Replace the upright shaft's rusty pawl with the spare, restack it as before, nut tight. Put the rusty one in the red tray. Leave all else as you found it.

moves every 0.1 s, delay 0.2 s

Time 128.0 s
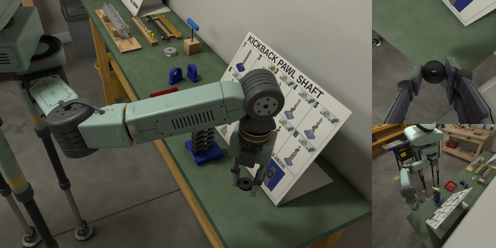C542 R530657376500600500595500468032e443620378

R494481516500466500500e496486503
R494482516500466500500e497486503
R494482516500466501500e499488504
R495483515501467501500
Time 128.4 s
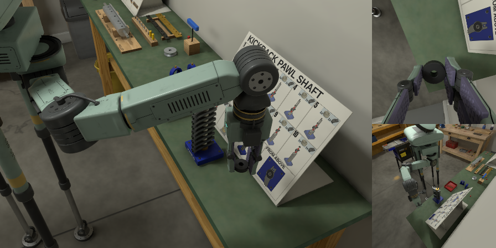C542 R528649382501600500598499518032e441615379

R495482515501466500500
R494482516500466500500
R494484516500467500500
R494485517500466500500
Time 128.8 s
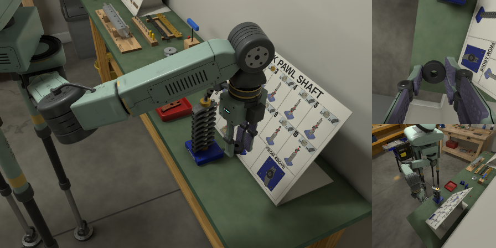C542 R525641389500600500576500565032e441612380

R494487517500466500500
R493488520500468500500
R491490525500479500500
R489492531500491501500
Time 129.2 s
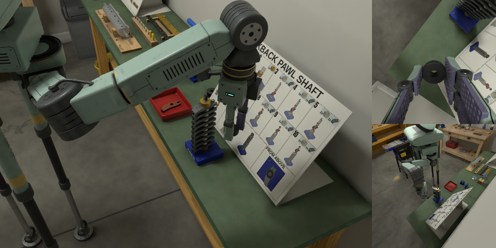C542 R523634396500600500535500594032e441610381

R486496539
R483499547
R483502548
R484502544
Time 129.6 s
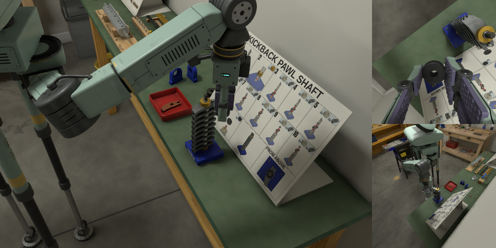C542 R518631409500600500516500599032e441609381

R487502534
R491502523
R496501512
hold
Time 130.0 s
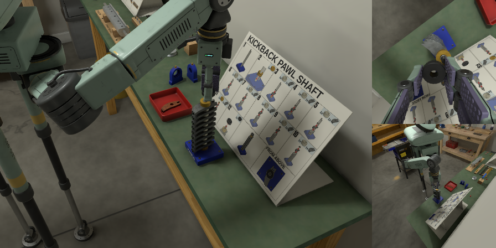C542 R511632428500600499516501599032e442607382

hold
R500500500
R500501500
R500503500
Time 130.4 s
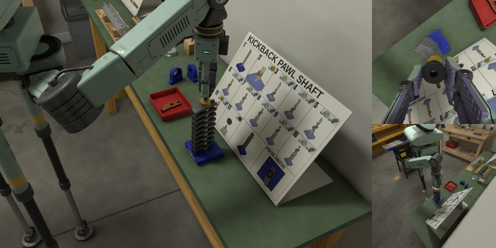C542 R510632431500600500517500599032e442607383

R500506500
R500508500
R500509500
R500508500
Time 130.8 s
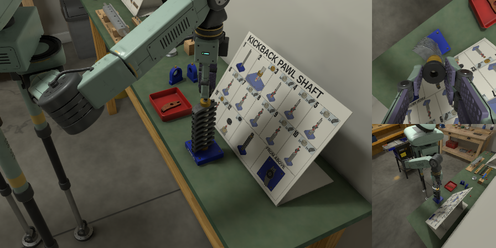C542 R510633431500600500517500599032e442608382

R500507500
R500505500
hold
hold
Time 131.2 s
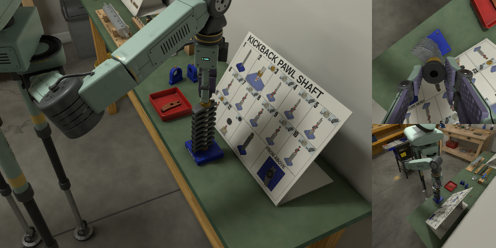C542 R510637431500600500517500599032e442610382

R499500499500524500500e492489501
R499500499500548500500
R499500500500557500500
R500500500500557500500
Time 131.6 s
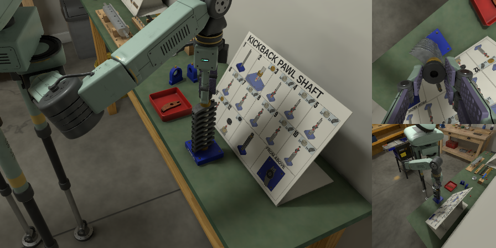C542 R510637431500600500530500596032e441608382

R500500500500557501500e494488503
R500500499500558501500e497494502
R500500499500558500500e499498501
R500500499500558500500e501503499
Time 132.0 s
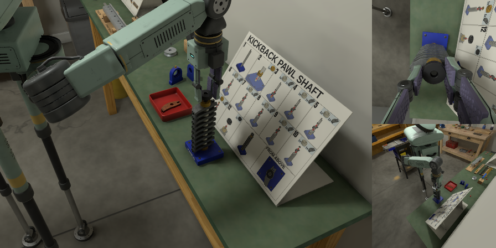C542 R510637431500600500591500540032e437601383

R500500499500558501500e500500500
R500500499500558501500e500499500
R500500499499557500500e500499500
R500500499499558500500e499498501
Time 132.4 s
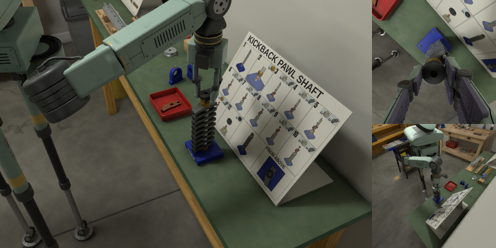C542 R510637431500600501590500456032e437601383

R500500499500558500500e500500500
R500500499500558500500e500501500
R500500499500557501500e501500500
R500500499500559501500e501501500
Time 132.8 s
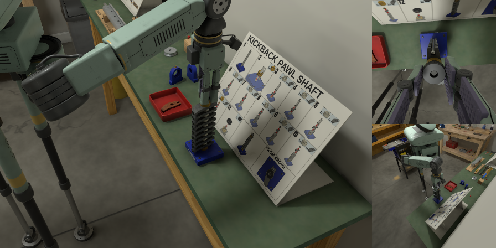C542 R510638431500600500525500403032e436601383

R500500499500558500500e498498500
R500500499500558500500e499500500
R500500499500558500500e501502499
R500500499500558500500e500500500
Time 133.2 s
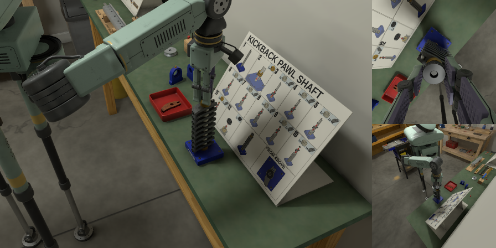C542 R510638431500600500443500418032e436600383

R500500499500558500500e500501500
R500500499500554501512e499498501
R500500499500535501500
R499500499500515500500
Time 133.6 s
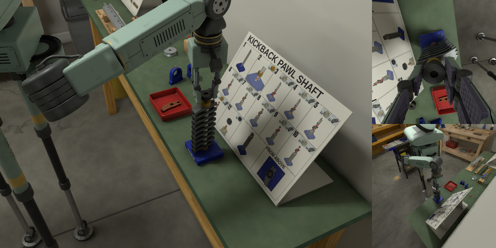C542 R510638431500600500401500489032e437601383

R499500500500504500500
R500500501500501500500
hold
hold
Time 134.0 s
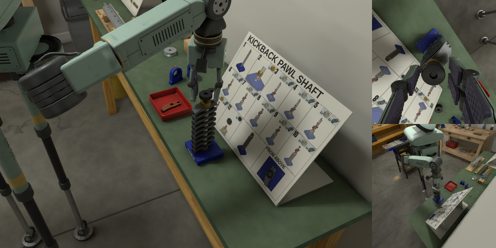C542 R510638431500600500403500522044e436599384

hold
hold
R500500500500475500500
R500500499500450500500
R500500499500440500500
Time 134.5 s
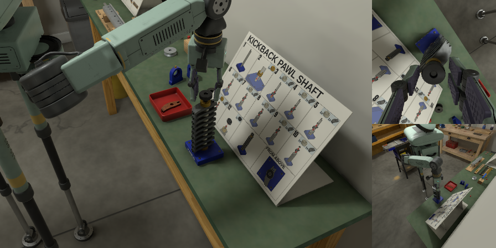C542 R510638431500600500403500522044e436599384

R500500500500440500500e514525495
R500500501500440499500e509514498
R501500500500440499500e504506499
R500499500499441500500e500498501
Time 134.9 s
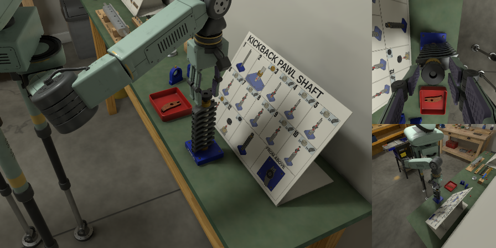C542 R510638431500600500416500445044e441608381

R500500500499441500500e501499501
R500500500500440500500e499499500
R500500500500439500500e498498500
R500500500500441500500e500500500
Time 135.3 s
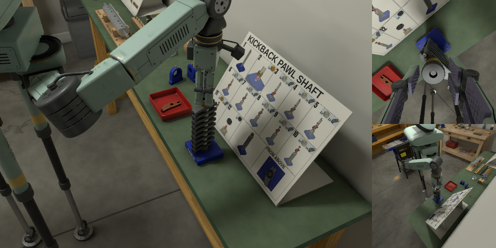C542 R510638431500600500489500401044e441609381

R500500500500441500500e499498500
R500500500500440500500e501503499
R499500500500441500500e500501500
R500500500500441500500e501502500
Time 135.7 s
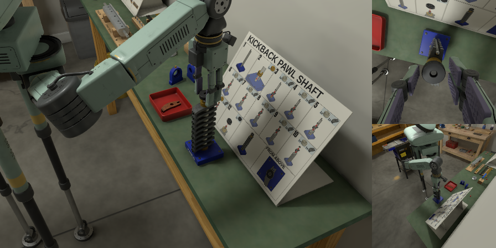C542 R510638431500600500572500431044e441609382

R500500500500439500500e499499500
R500500500500440500500e499499500
R500500500500440500500e500500500
R500500500500440500500e499498500
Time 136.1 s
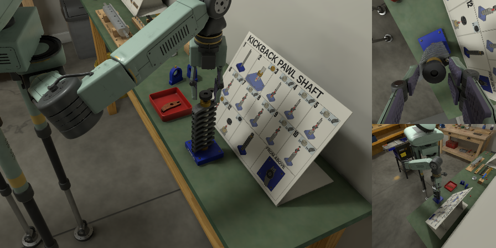C542 R510638431500600500599500512044e441609381

R500500500500440500500e501501500
R500500500500441499500e499499500
R500500500500445499484e500502499
R500500500500463500500
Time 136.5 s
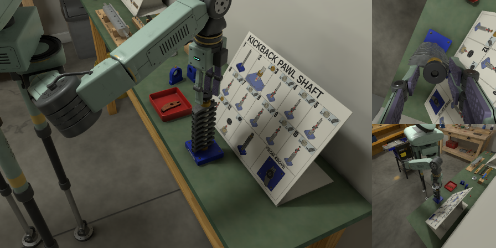C542 R510637431500600500552500585044e441609381

R500500500500488500500
R500500500500521500500
R500500500500546500500
R500500500500557501500
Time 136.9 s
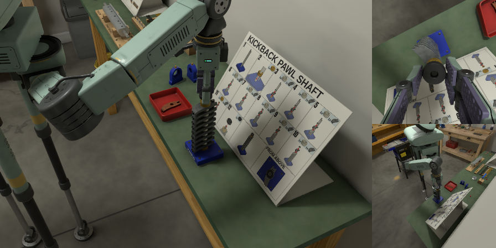C542 R510638431500600501502499600032e442610381

R500500500500560501496e487475507
R500500499500561500500e491484504
R500500499500560500500e495491503
R500500499500559500500e499498501
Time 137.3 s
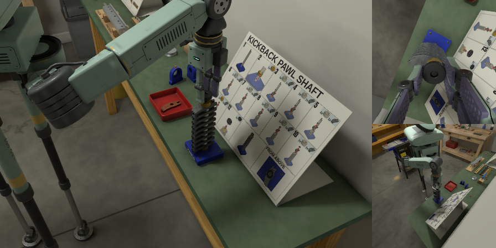C542 R510638431500600501571500570032e437602383

R500500499500560500500e502503499
R500500499500561501500e501500500
R500500499500560501500e500499501
R500500499500560501500e501501500
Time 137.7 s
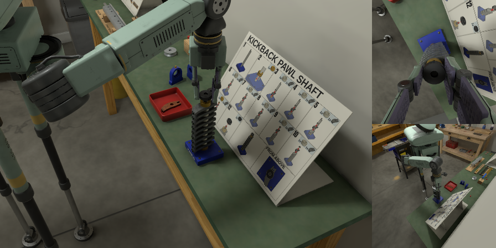C542 R510638431500600500599500489032e437601383

R500500499500561501500e500500500
R500500499500560501500e501500500
R500500499500559501500e500501500
R499500499500561500500e500500500
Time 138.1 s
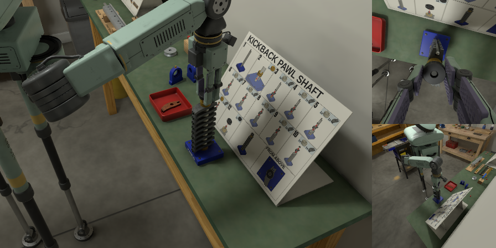C542 R510638431500600500553500415032e436601383

R499500499500561500500e500501499
R499500499500560501500e500500500
R499500499501559501500e500501500
R499500499500560500500e500501499
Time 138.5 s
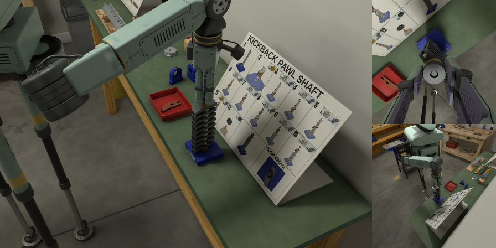C542 R510638431501600500467500406032e436601383

R499500499500561500500e499499500
R499500499500560500500e500502499
R499500499500556500515
R499500499500536500512e496493502
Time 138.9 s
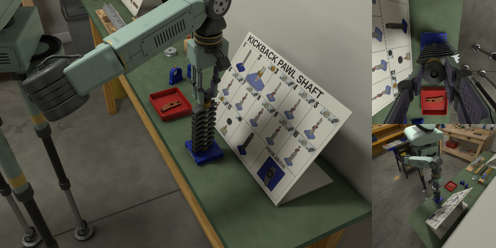C542 R510638431500600500406500467032e436600383

R499500500500515500500
hold
R501500500500501500500
hold
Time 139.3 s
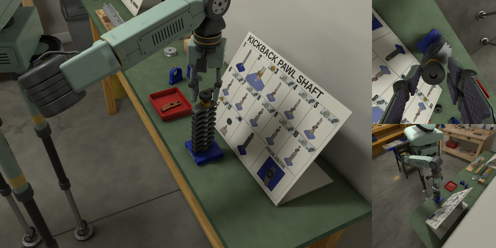C542 R510638431500600500402500522044e435599384

hold
hold
hold
R500500500500475500500
R500500500500450500500
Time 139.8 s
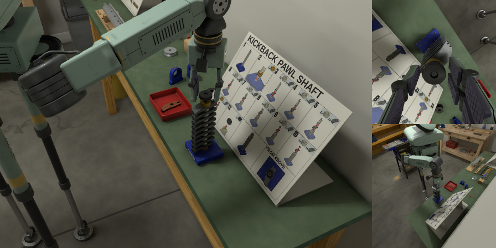C542 R510638431500600500403500523044e435599384

R500500500500440500500
R500500500500441500500
R500500500500440500500e510517497
R500501500500441500500e506509499
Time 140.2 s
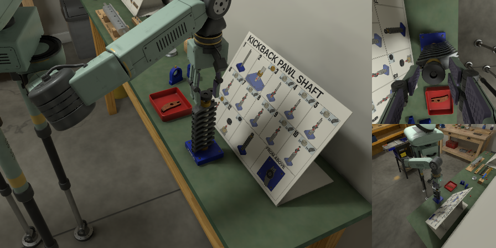C542 R510638431500600500411501455044e439605382

R500501501499440500500e500500500
R500500501499439500500e501501500
R500499500500441500500e499498500
R500500500500441500500e499499500
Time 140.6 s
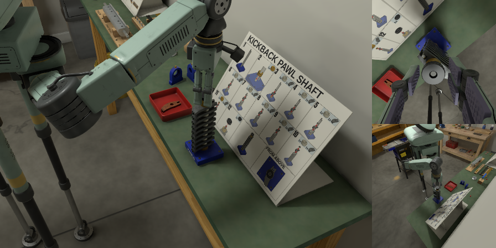C542 R510638431500600500480500402044e441609381

R499500500500441500500e499499500
R500500500500441500500e498498500
R500500499500439500500e501501500
R500500500500439500500e501502500
